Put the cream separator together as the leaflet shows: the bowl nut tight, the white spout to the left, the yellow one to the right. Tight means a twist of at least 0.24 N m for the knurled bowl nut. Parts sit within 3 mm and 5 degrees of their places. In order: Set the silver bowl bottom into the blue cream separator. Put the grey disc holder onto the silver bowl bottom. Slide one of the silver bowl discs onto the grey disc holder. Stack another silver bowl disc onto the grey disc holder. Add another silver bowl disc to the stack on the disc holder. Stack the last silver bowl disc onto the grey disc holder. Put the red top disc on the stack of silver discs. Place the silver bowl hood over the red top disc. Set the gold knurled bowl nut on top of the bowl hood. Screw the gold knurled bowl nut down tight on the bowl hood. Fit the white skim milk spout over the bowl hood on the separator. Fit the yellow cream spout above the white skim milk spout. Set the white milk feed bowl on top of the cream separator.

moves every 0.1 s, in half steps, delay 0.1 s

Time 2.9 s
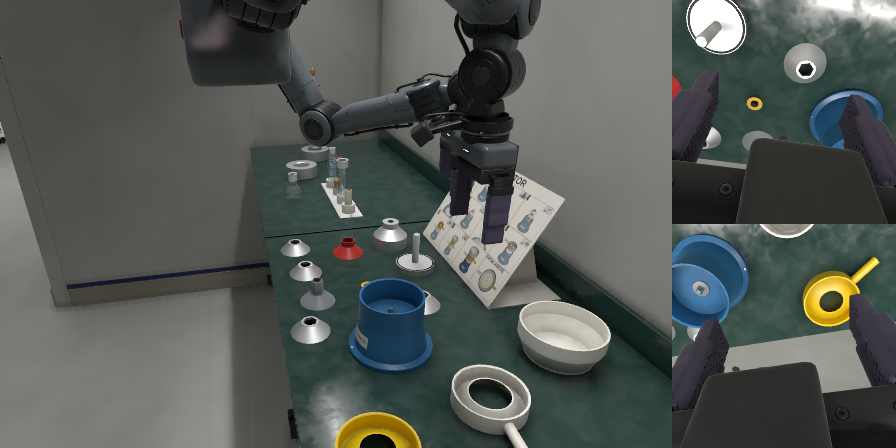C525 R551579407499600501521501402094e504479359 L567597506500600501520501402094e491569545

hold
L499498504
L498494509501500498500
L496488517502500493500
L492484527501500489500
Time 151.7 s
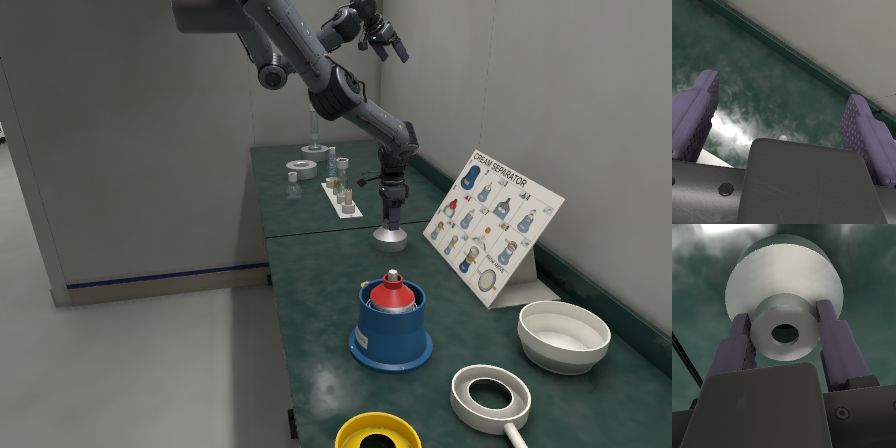C525 R539651566499600501521501402047e499545510 L551543676554575538558499419094e447550661

R498466478
R498466459
R496468443
R493468432
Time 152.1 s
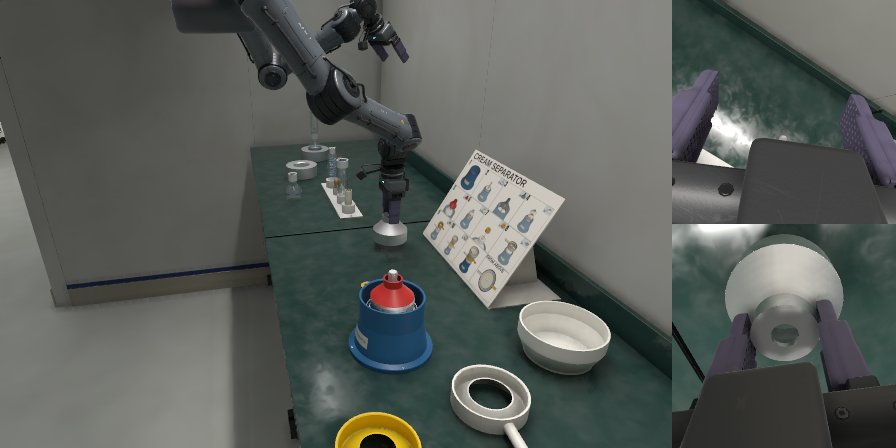C525 R539643561500600501521501402047e498546502 L551543676554575538558499419094e447550661

R492466430
R494468429
R495468431
R493466432e492484438
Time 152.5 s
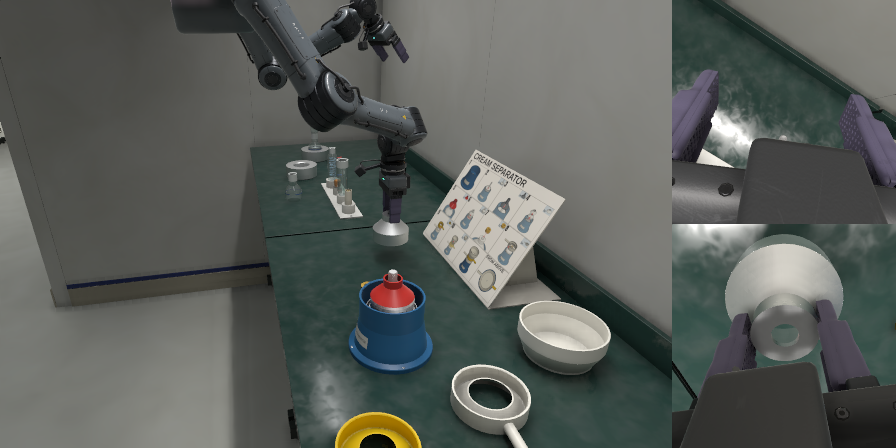C525 R537636546500600501521501402047e495546486 L551543676554575538558499419094e447550661

R492466430
R492468430
R493468432
R493468434e499466438
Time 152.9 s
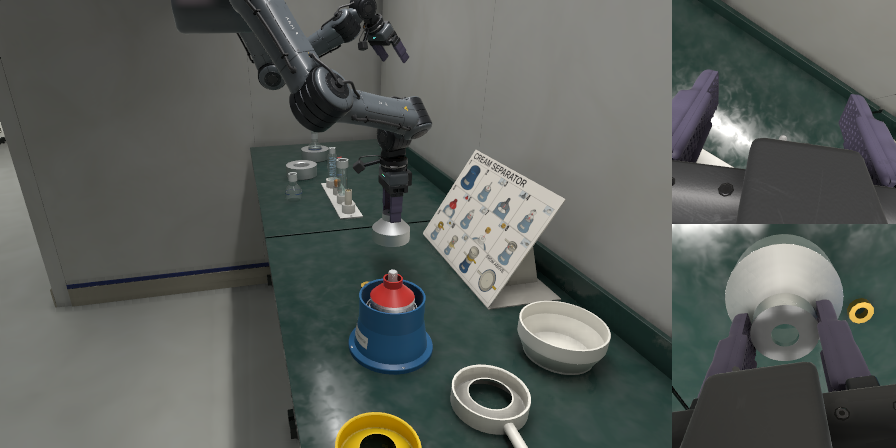C525 R535629530500600501521501402047e492542472 L551543676554575538558499419094e446550661

R493468432e510452433
R493468432e506448434
R493468432e501446438
R493466432e499444440
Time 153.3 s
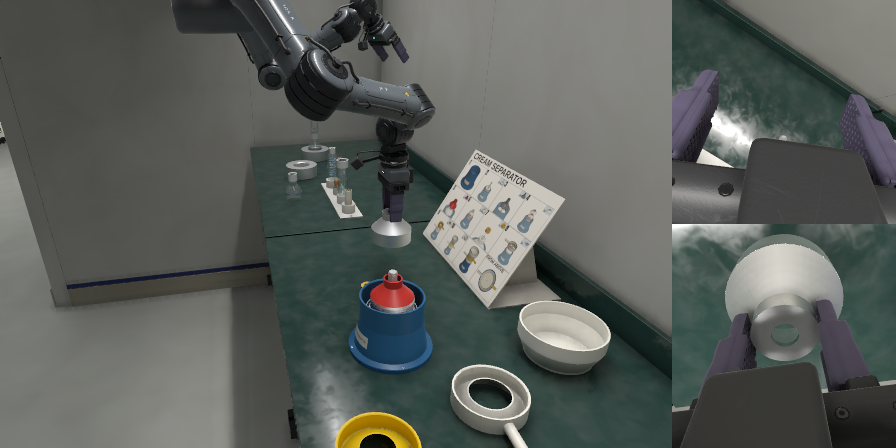C525 R533621513500600501521501402047e492530454 L551543676554575538558499419094e447550661

R495464431
R494464429
R494466429
R495468431
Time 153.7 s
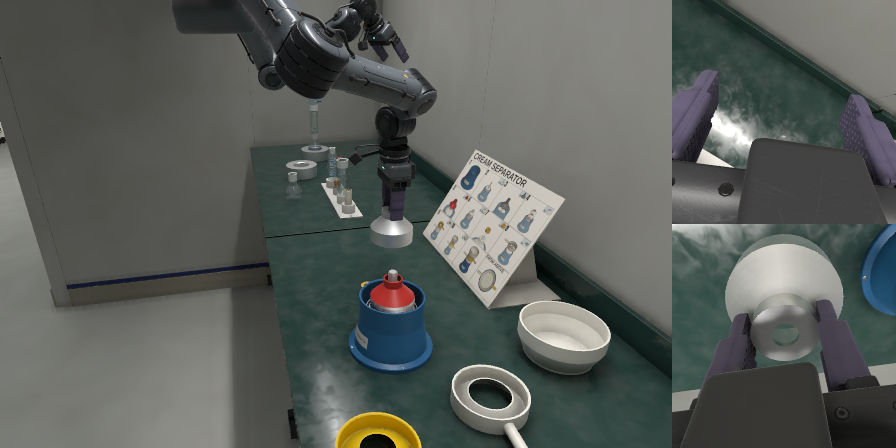C525 R532614499499600501521501402047e490521444 L551543676554575538558499419094e447550661

R495468433
R495468431
R494468429
R492474430
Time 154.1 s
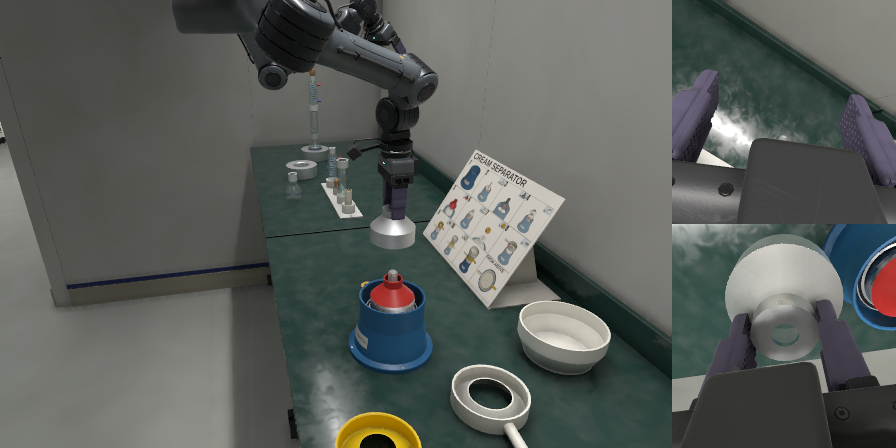C525 R531607484499600501521501402047e484510434 L551543676554575538558499419094e447550661

R492480428
R493488425
R493494423
R493498425
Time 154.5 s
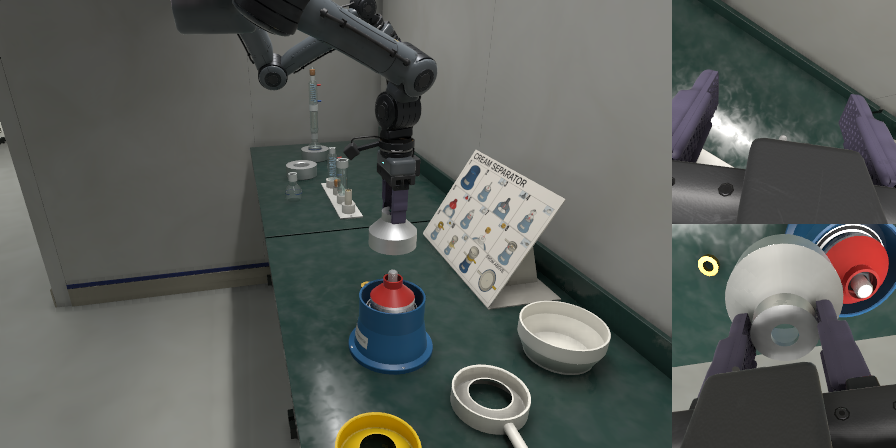C525 R529602468499600501521501402047e479497427 L551543676554575538558499419094e447550661

R494500427
R494510436
R495522448
R496538470
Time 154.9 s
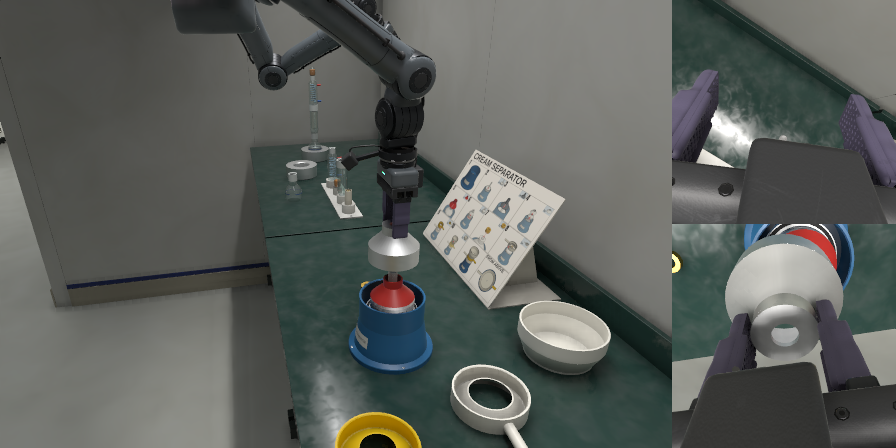C525 R527604451499600501521501402047e475488424 L551543676554575538558499419094e447550661

R499548490
R498546500
R500536500
R501526498
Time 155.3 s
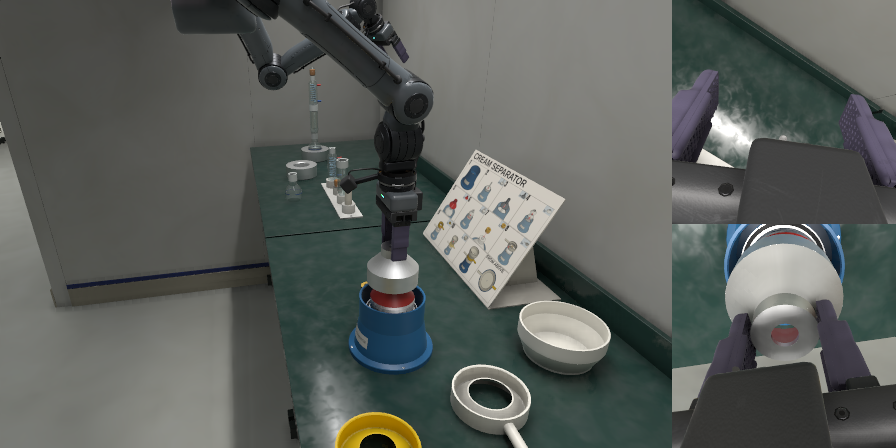C525 R527613448499600501521502402047e476494425 L551543676554575538558499419094e447550661

R500518502
hold
R500500500
hold
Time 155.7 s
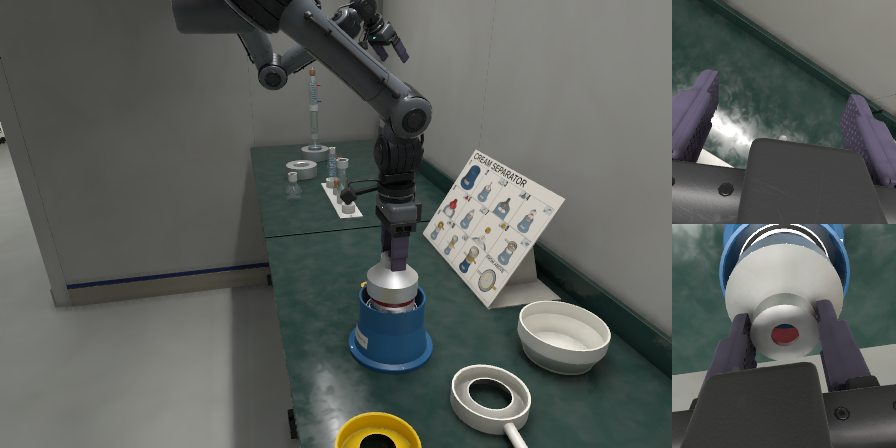C525 R527617448499600501521501402047e476497426 L551543676554575538558499419094e447550661

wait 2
R500502500
R500506500
R500508500
R500508500
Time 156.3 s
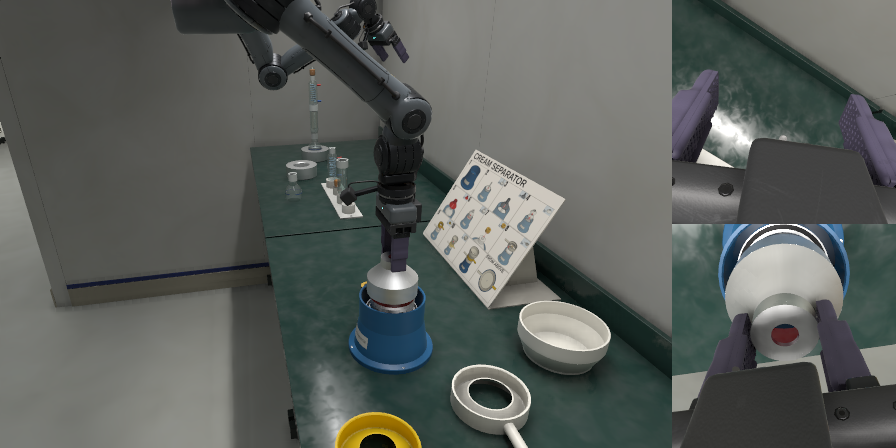C525 R527618448499600501521501402047e476498426 L551543676554575538558499419094e447550661

R500508500
R500508500
R502508500
R502508500
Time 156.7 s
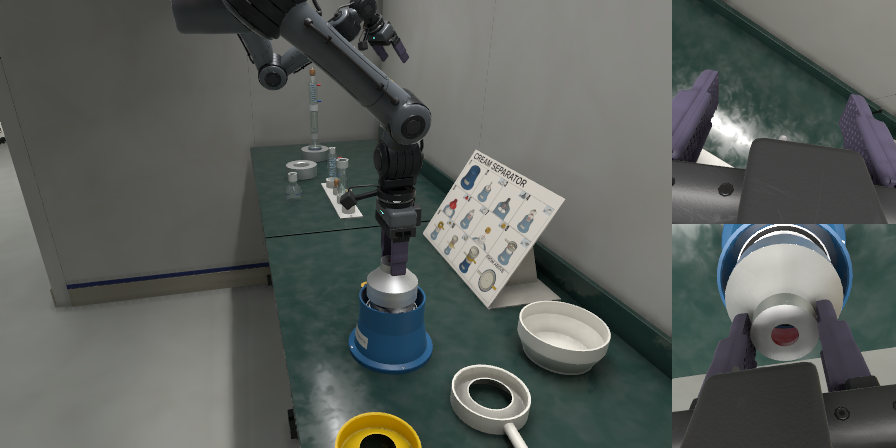C525 R527620448499600501521501402047e476500427 L551543676554575538558499419094e447550661

R500508500
R500508500
R500506500
R500506500
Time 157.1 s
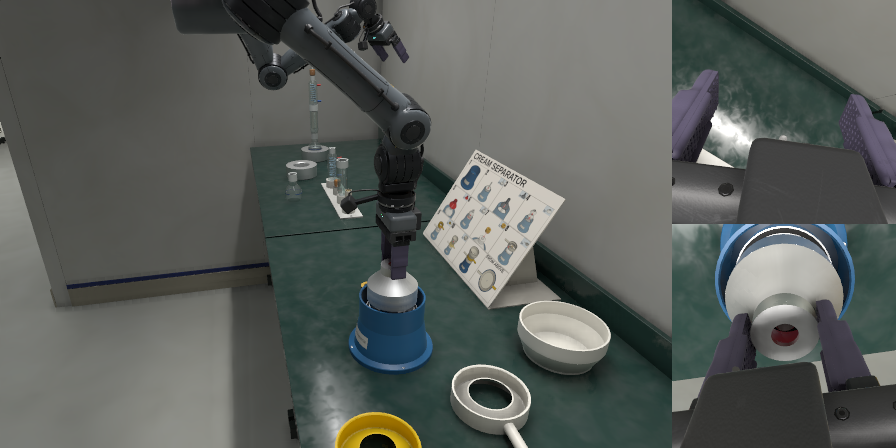C525 R527622448499600501521501402047e476501428 L551543676554575538558499419094e447550661

R500508500
R500508500
R501508498
R501506498
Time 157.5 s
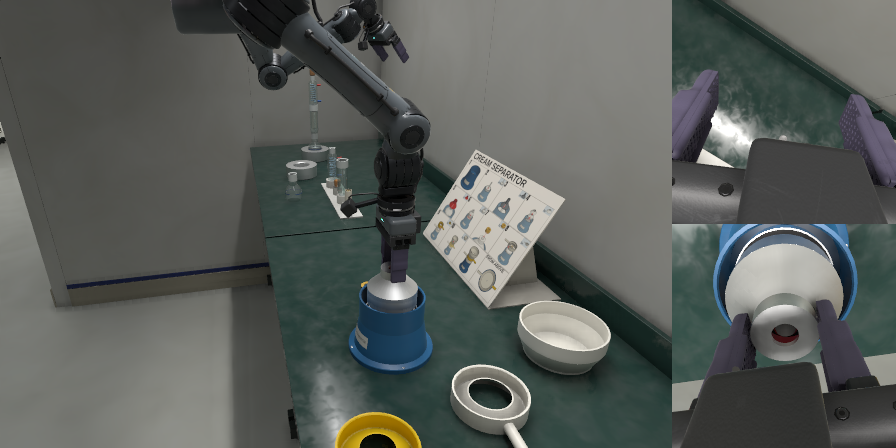C525 R527623448499600501521501402047e476502428 L551543676554575538558499419094e447550661

R500504500
R500504500
R500504500
R500502500
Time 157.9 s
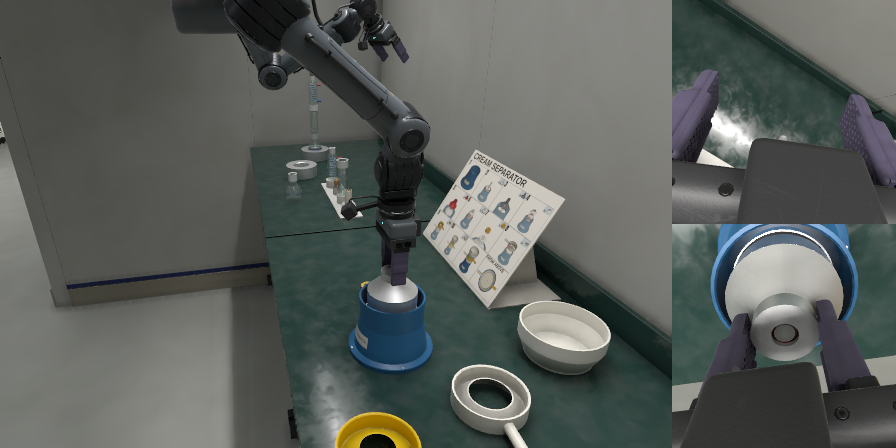C525 R527625448499600501521501402047e476504428 L551543676554575538558499419094e447550661

R500502500
R500504500
R500504500
R500504500
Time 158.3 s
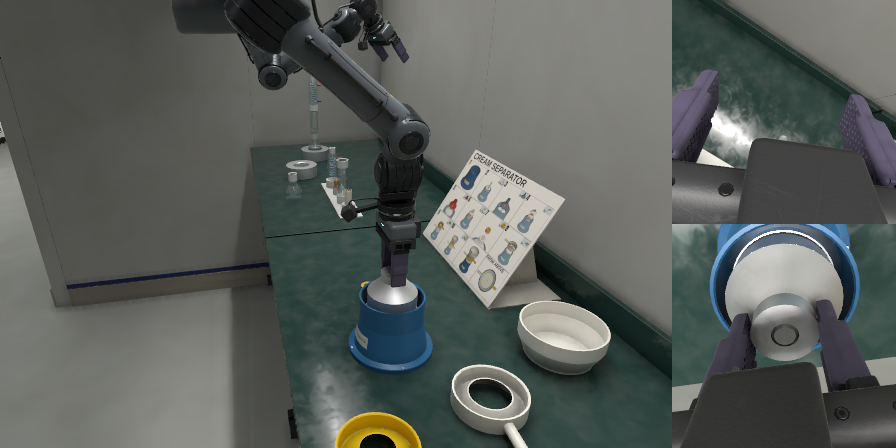C525 R527626448499600501521501402047e476504429 L551543676554575538558499419094e447550661

R500504500
R500504500
R500504500
hold
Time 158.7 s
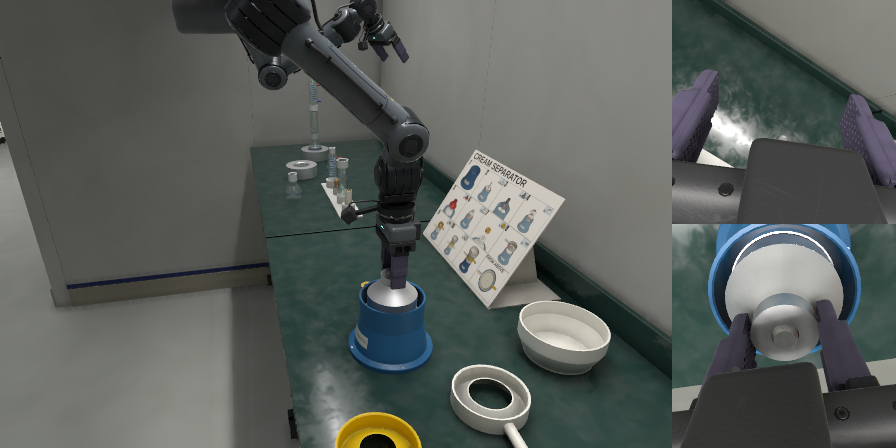C525 R527627448499600501521501402047e477505429 L551543676554575538558499419094e447550661

hold
R500500500
hold
R500502500
hold
R500502500
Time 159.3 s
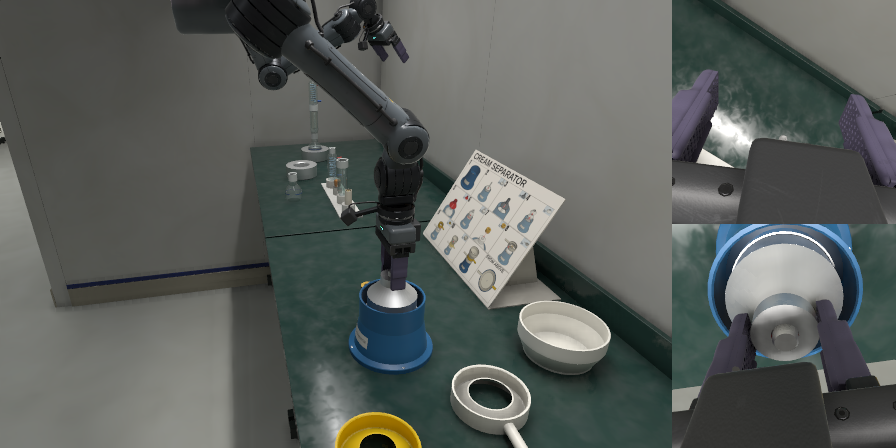C525 R527627448499600501521501402047e477506429 L551543676554575538558499419094e447550661

hold
R500500500
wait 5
R500500500500500500515
R500500500500500500513
hold
hold
hold
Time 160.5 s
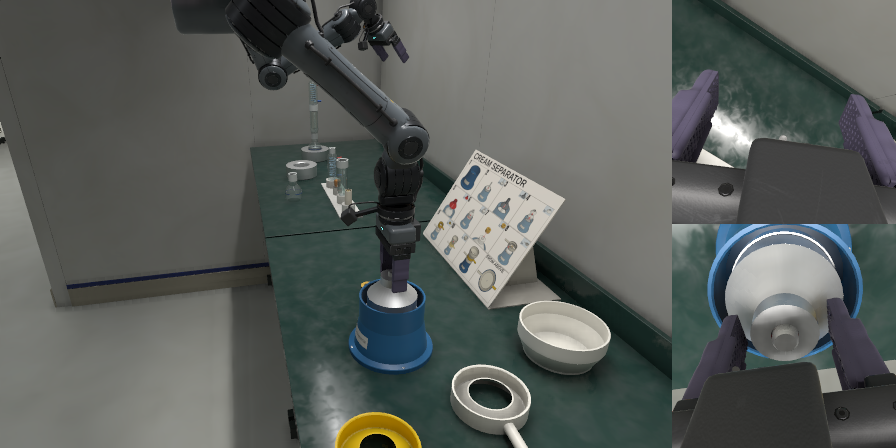C525 R527627448499600501521501402062e477506429 L551543676554575538558499419094e447550661

hold
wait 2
R500492500
R500482500500500500503
R500468500
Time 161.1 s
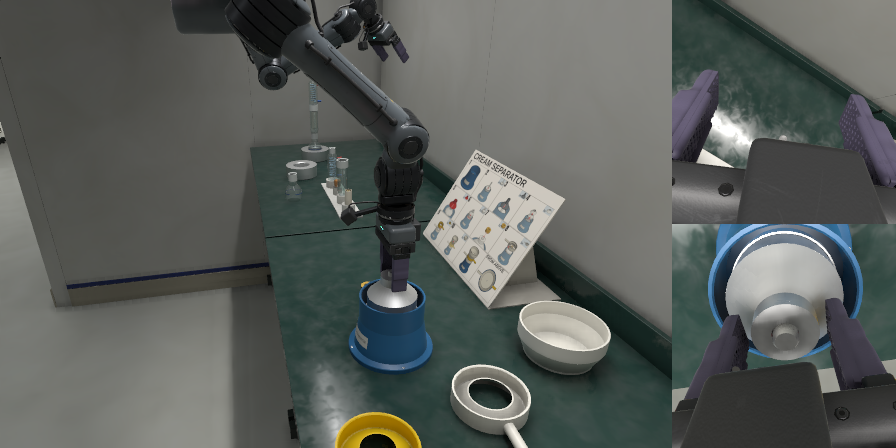C525 R527627448499600501521501402060e476505429 L551543676554575538558499419094e447550661

R500460506500500500497
R498464523
R493476543500500500495
R491490560500500500505
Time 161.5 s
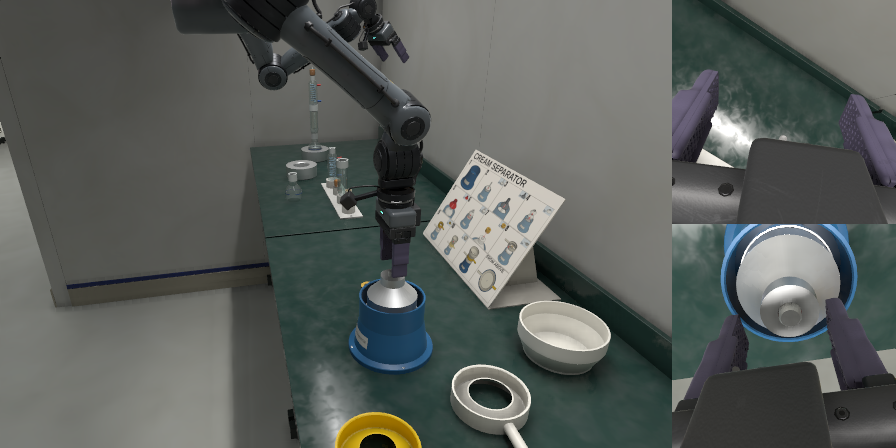C525 R527619450500600501521501402061e476500427 L551543676554575538558499419094e447550661

R490500567
R491504570500498502500
R489506571500498502497
R489512569500498500500
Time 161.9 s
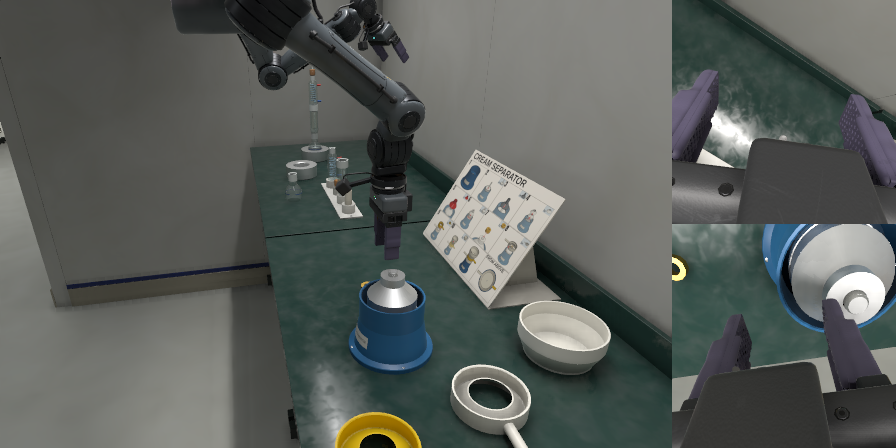C525 R525618465499600501522501402056e477504429 L551543676554575538558499419094e447550661

R488524565500498500496
R490538558
R491550554
R491554552
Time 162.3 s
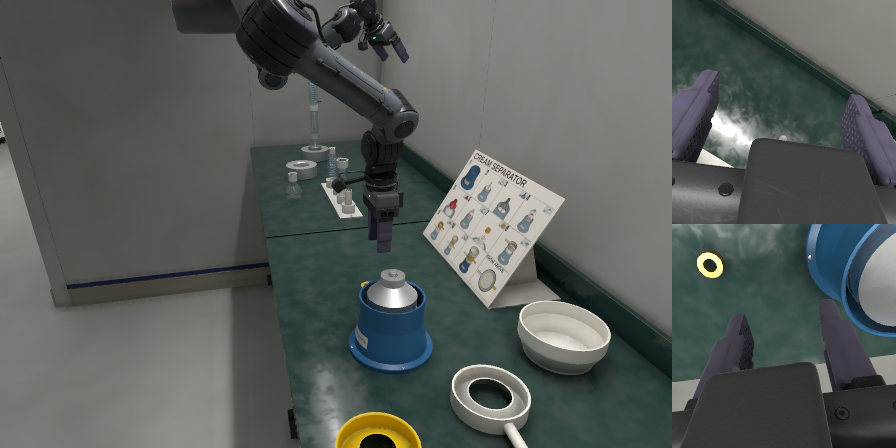C525 R523624479499600501523501403052e479514434 L551543676554575538558499419094e447550661

R491554552500498500497
R493552551
R493554551
R492556548500498500500
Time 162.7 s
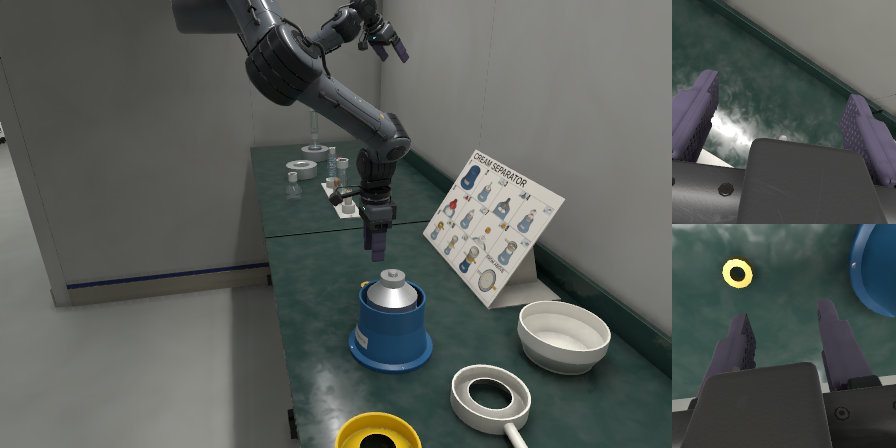C525 R521636491499600501524501403049e480526442 L551543676554575538558499419094e447550661

R493558543
R493560537
R495562528
R496558517e505524534
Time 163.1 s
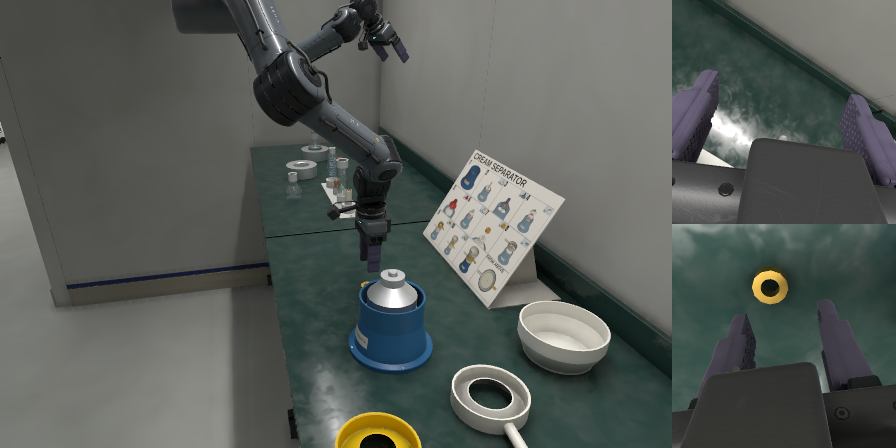C525 R519649501499600501525501403049e480536452 L551543676554575538558499419094e447550661

R498550507
R502544501
R500538500
R500526502
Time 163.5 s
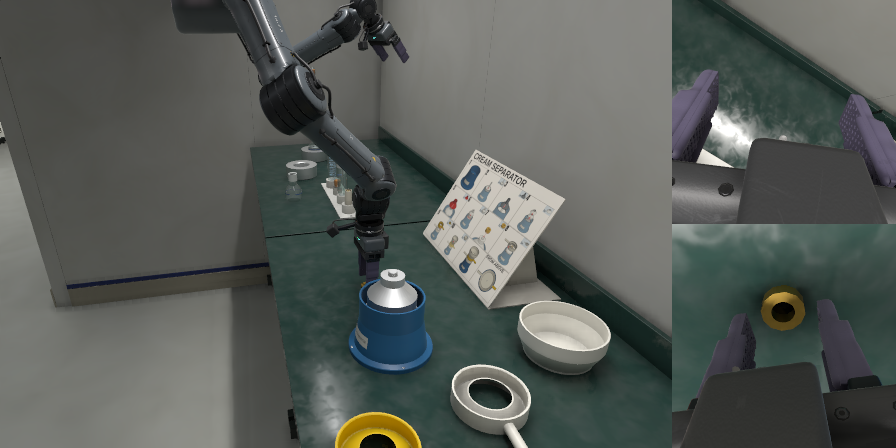C525 R519661503499600501525501403049e481541459 L551543676554575538558499419094e447550661

R500516500
R500506500
hold
hold
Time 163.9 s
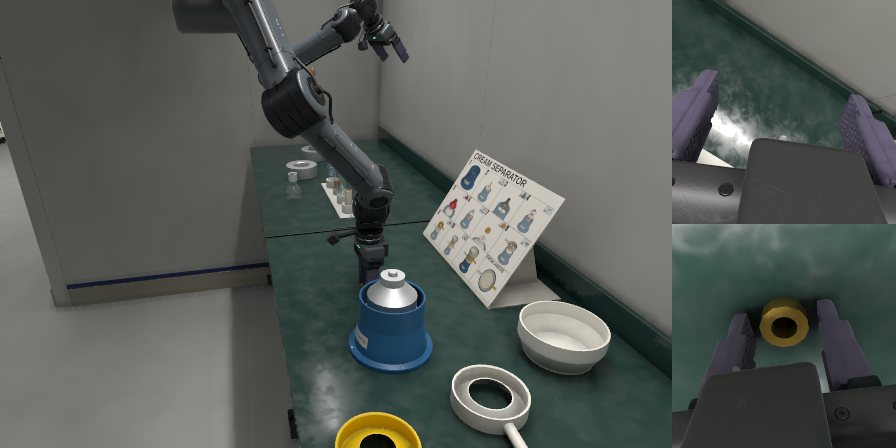C525 R519665503499600501525501403049e481543462 L551543676554575538558499419094e447550661

hold
R500504500500500500503
R500506500500500500494
R502506500
R502506500
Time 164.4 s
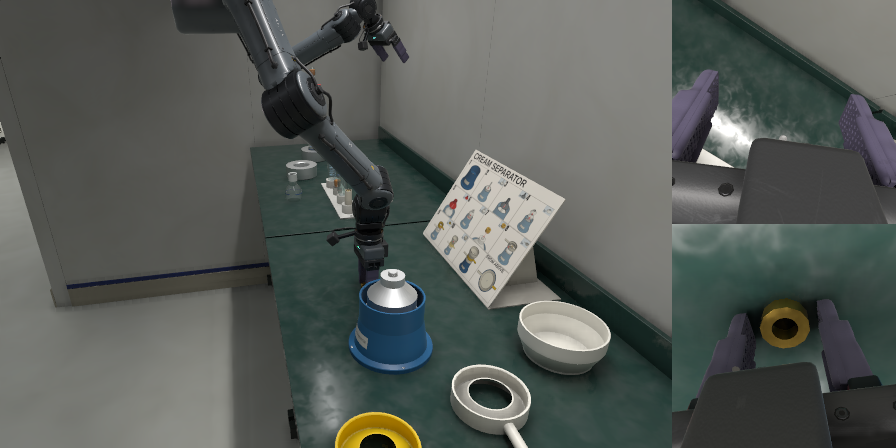C525 R519666503499600501525501403049e481543462 L551543676554575538558499419094e447550661

R500504500500500500494
hold
hold
R500500500500500498494
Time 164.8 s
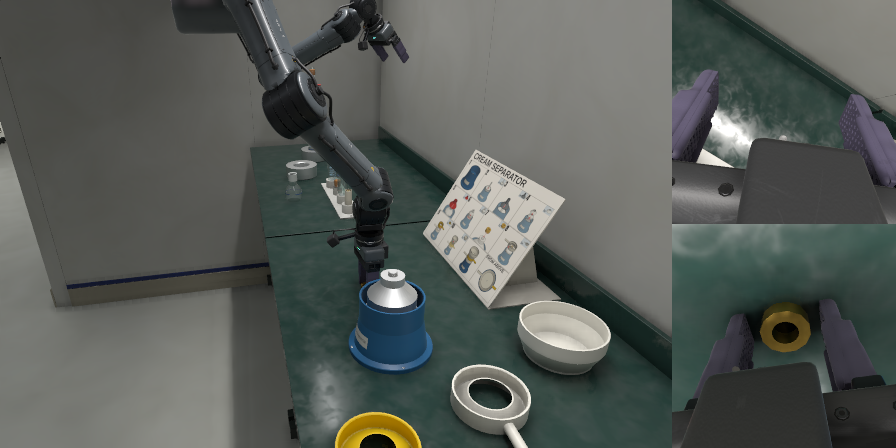C525 R519666503499600501525501403048e481543463 L551543676554575538558499419094e447550661

R500500500500500500494
R500500498500500500494
hold
R500500500
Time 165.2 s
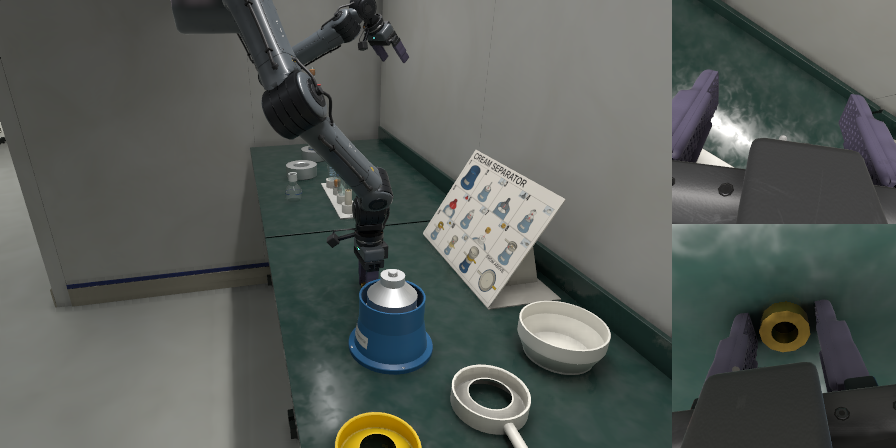C525 R519666503499600501525501403046e481543463 L551543676554575538558499419094e447550661

R500500502500500500494
R500500500500500500494
hold
R500500500500500500494
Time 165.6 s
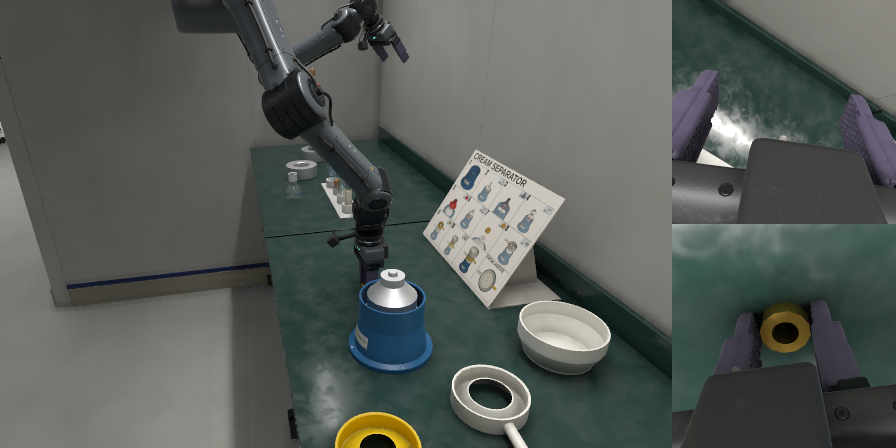C525 R519666503499600501525501403038e481543463 L551543676554575538558499419094e447550661

R500500500500500500494
hold
hold
hold
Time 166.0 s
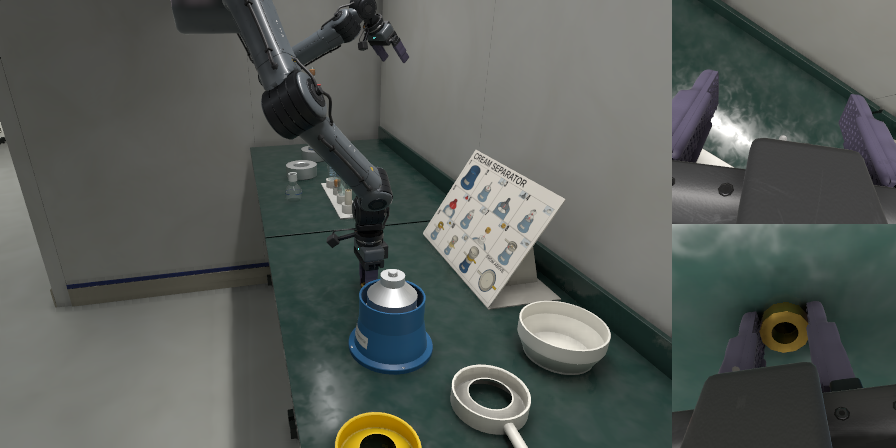C525 R519666503499600501525501403034e481543462 L551543676554575538558499419094e447550661

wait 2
R500492500
R502482501
R502470501
R500456502
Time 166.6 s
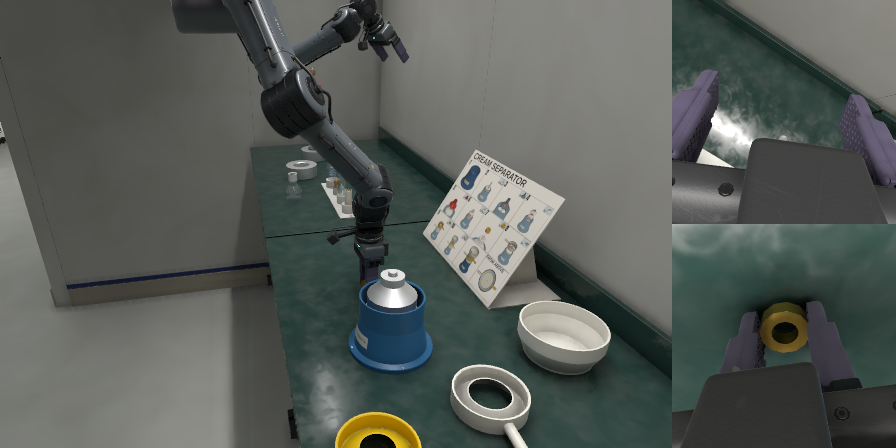C525 R519664503499600501525501403034e481543461 L551543676554575538558499419094e447550661

R500442500
R502434500
R502432501e506472467
R500434500
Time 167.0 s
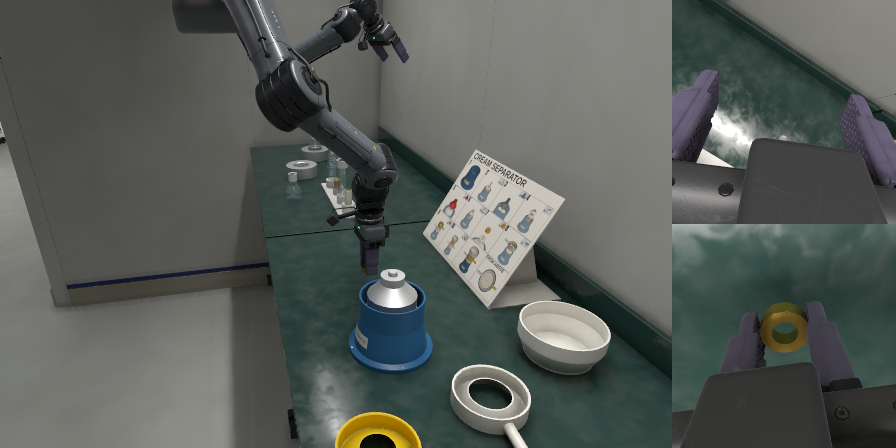C525 R519650503500600501525501403034e480538454 L551543676554575538558499419094e447550661

R500434494
R502438485
R505446470
R506452457
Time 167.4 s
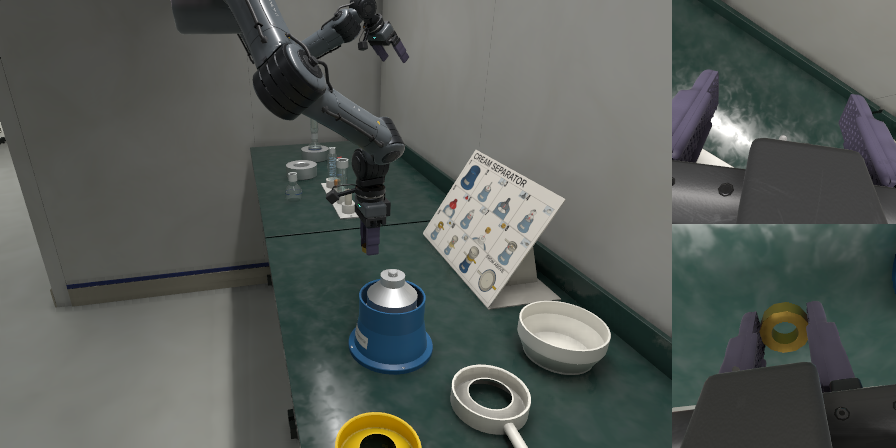C525 R519636501500600501525501403034e481531447 L551543676554575538558499419094e447550661

R507458449500502502500
R508460444
R510460442500502500500
R510462444
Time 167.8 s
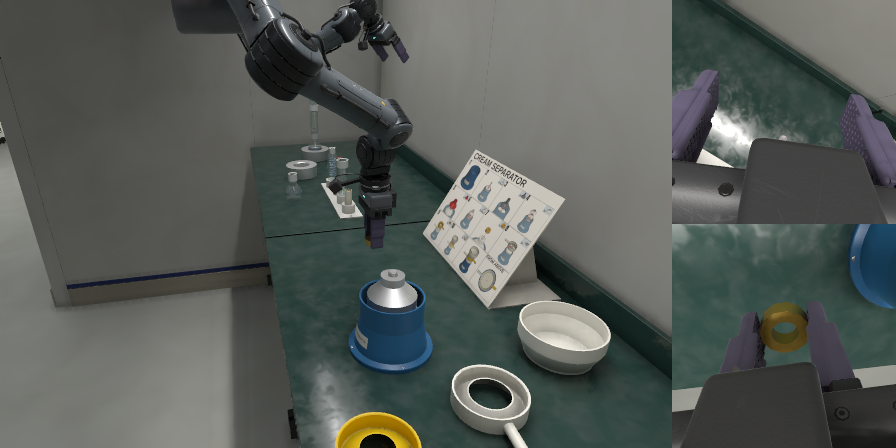C525 R521626489499600501524501403034e480522439 L551543676554575538558499419094e447550661

R510462444500502500500
R508464442
R507470440500502500500
R507478438
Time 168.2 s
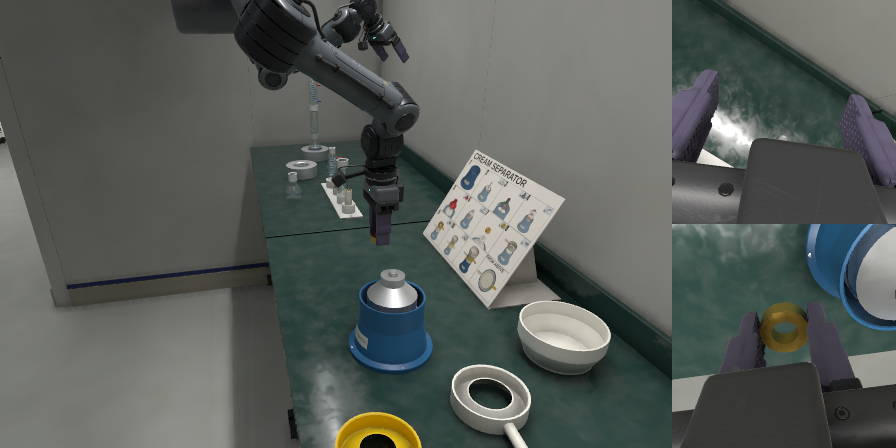C525 R523618476499600501523501403034e478511432 L551543676554575538558499419094e447550661

R508488434
R509494432
R509498432
R510500433500502500500
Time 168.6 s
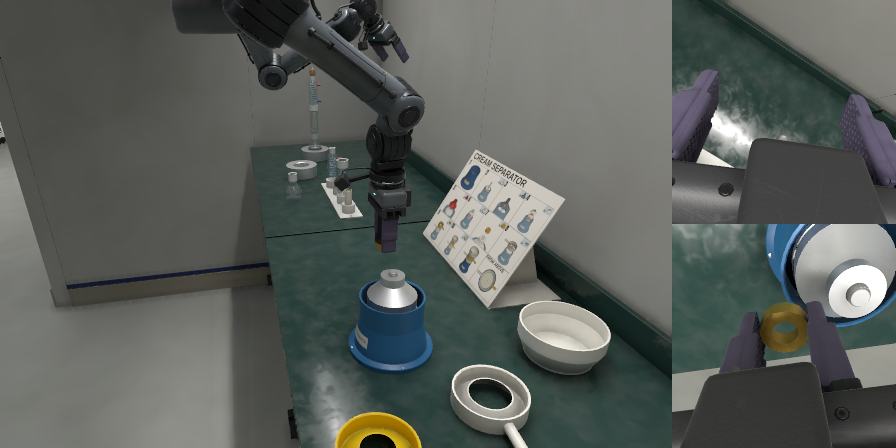C525 R525616460499600501522501402034e476500427 L551543676554575538558499419094e447550661

R507500440
R505502449
R506512466
R504520484
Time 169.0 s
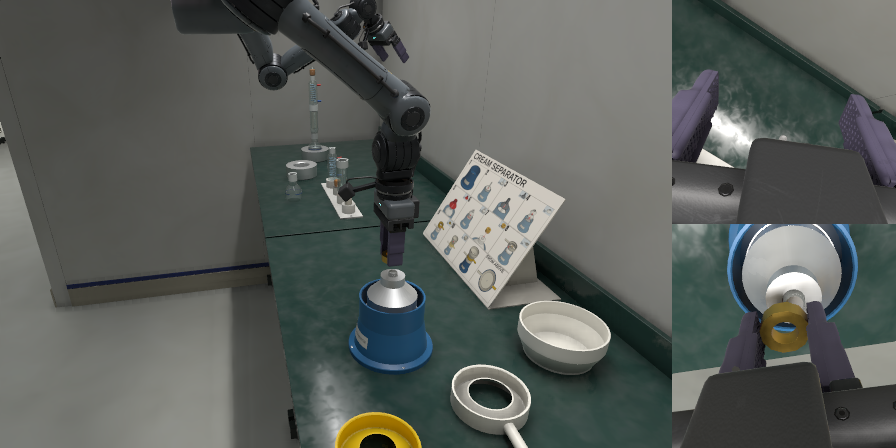C525 R526617448499600501521501402034e475498426 L551543676554575538558499419094e447550661

R501520498
R501512498
R500506500
R500502500
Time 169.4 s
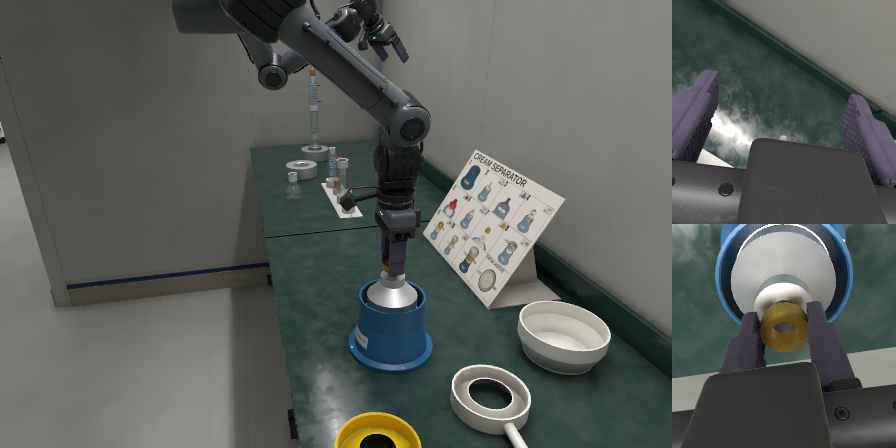C525 R527620448499600501521501402034e475500427 L551543676554575538558499419094e447550661

hold
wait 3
R502500500
R502502500
R500502500
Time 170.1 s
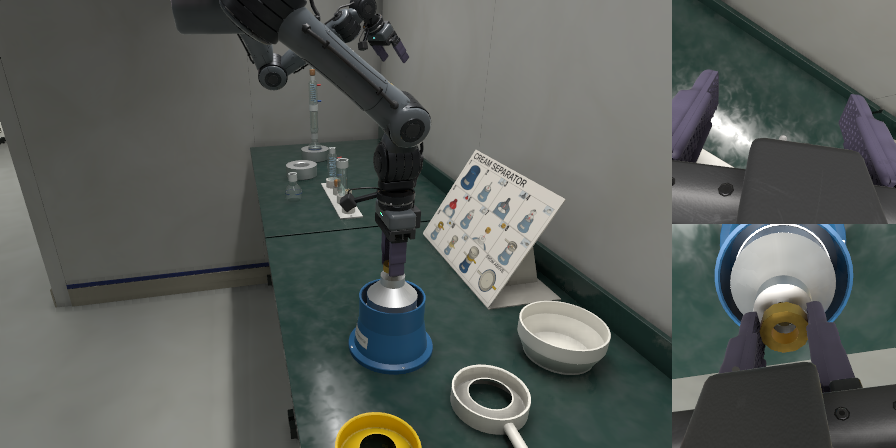C525 R527620448499600501521501402034e475501427 L551543676554575538558499419094e447550661

hold
R500500500
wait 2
R500502500
hold
R500502500
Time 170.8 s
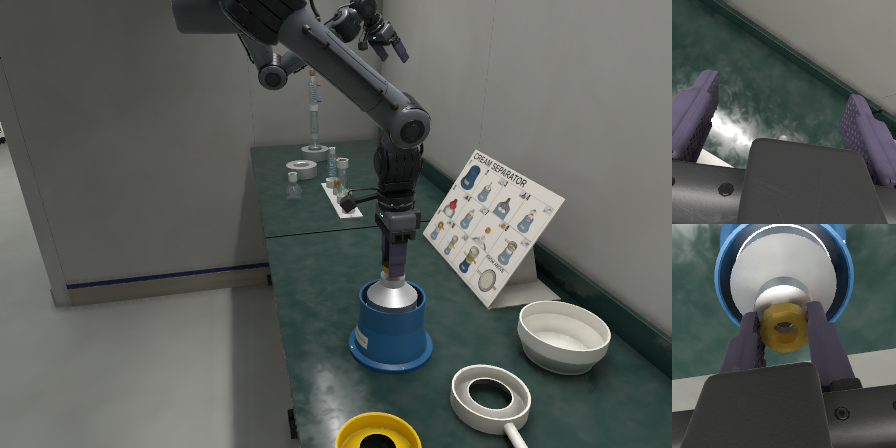C525 R527621448499600501521501402034e475501427 L551543676554575538558499419094e447550661

R502502500
hold
R500502500
hold
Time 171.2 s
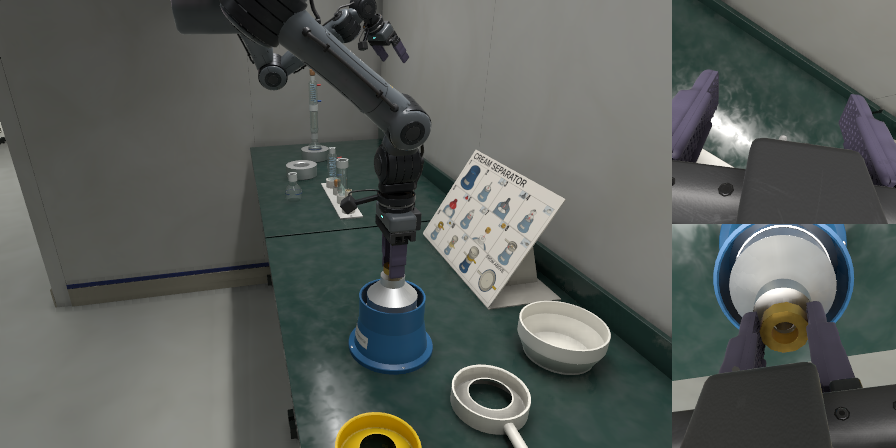C525 R527621448499600501521501402034e475502427 L551543676554575538558499419094e447550661

R498502500
R498502500
hold
hold
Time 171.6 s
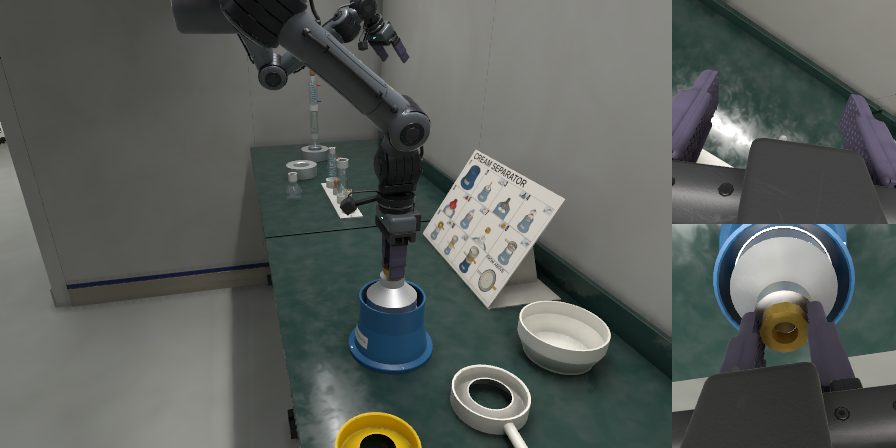C525 R527622448499600501521501402034e475502428 L551543676554575538558499419094e447550661

hold
hold
hold
hold
hold
R500498500500500500505
hold
hold
hold
R500500500
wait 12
R498500500500506500500
R498500500500516500500
R500500500500526500500
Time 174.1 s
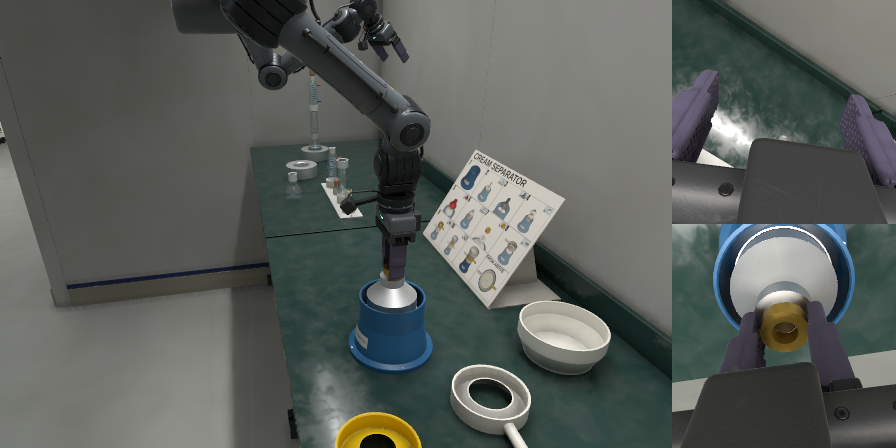C525 R527622448499600501519501402034e475502428 L551543676554575538558499419094e447550661

R500500500500530500500
R500500500500530500500
R500500500500530500500
R500500500500530500500
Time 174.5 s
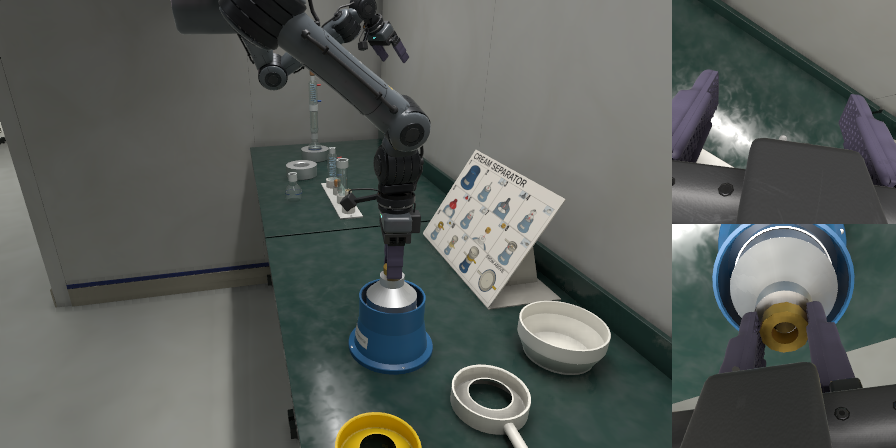C525 R527622448499600501498501400034e475503428 L551543676554575538558499419094e447550661

R498500500500530500500
R498500500500530500500
R500500500500530500500
R500500500500530500500
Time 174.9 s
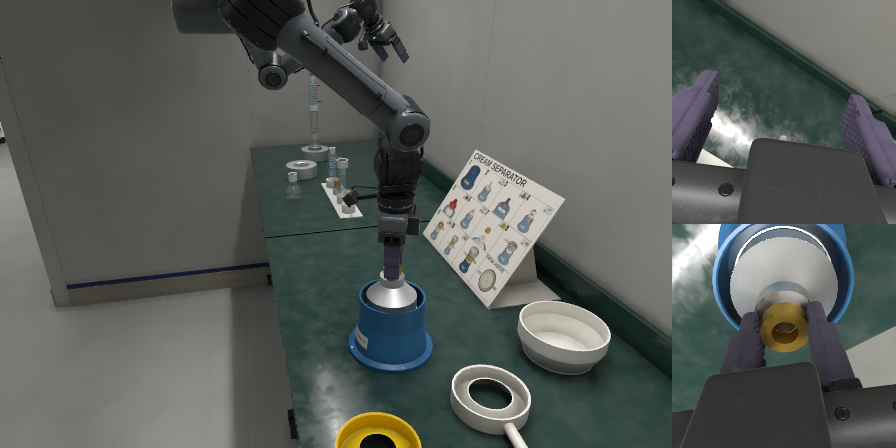C525 R527622448500600501472501404034e475503428 L551543676554575538558499419094e447550661

R500500500500530500500
R498500500500530500500
R499500502500530500500
R500500502500530500500
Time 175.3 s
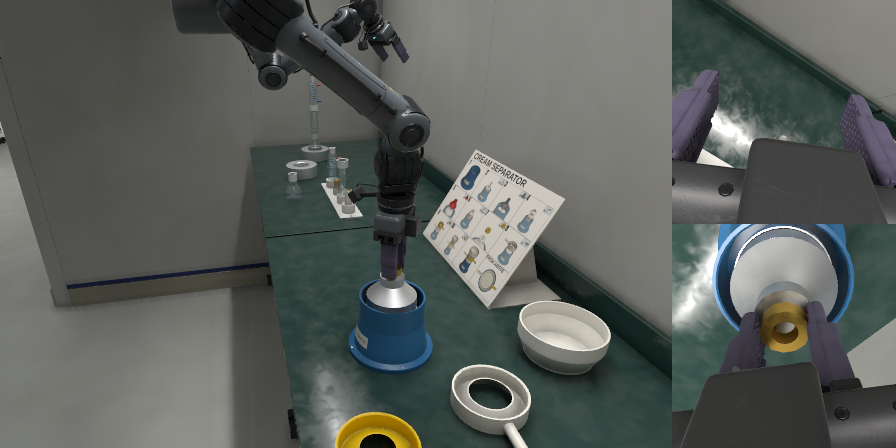C525 R526622448500600501453501412034e474504428 L551543676554575538558499419094e447550661

R500500500500530500500
R500500500502530500500
R500500500502530500500
R500500502500524500500
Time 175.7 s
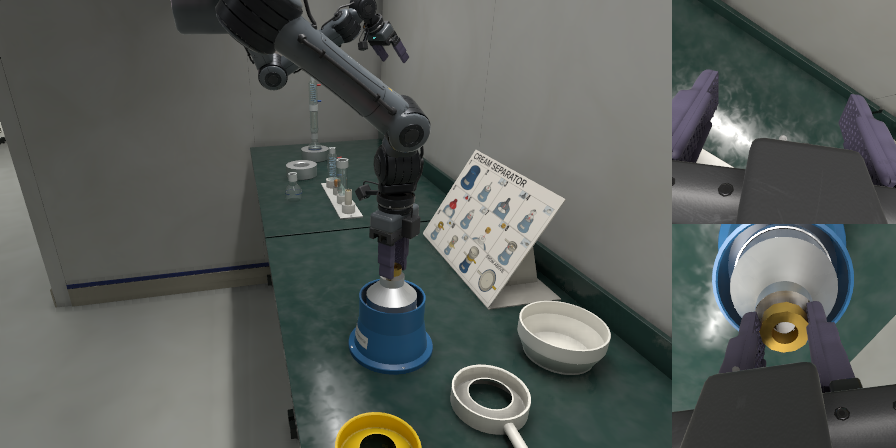C525 R526622448500600501434501425034e474504428 L551543676554575538558499419094e447550661

R500500502500512500500
hold
hold
R500500500500500500518
